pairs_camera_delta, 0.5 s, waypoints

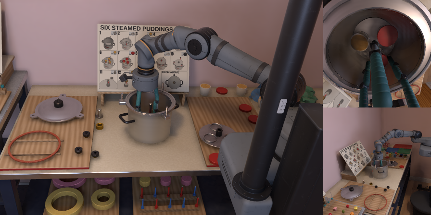R -73 30 1396, -6 84 54, 53 49 -69, 70. Base. Camera 864, 7 -84 -54

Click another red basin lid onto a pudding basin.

position x=+1 y=+4 z=+3 grip=-2 | base forward=+0 left=+0 turn_left=+0.0
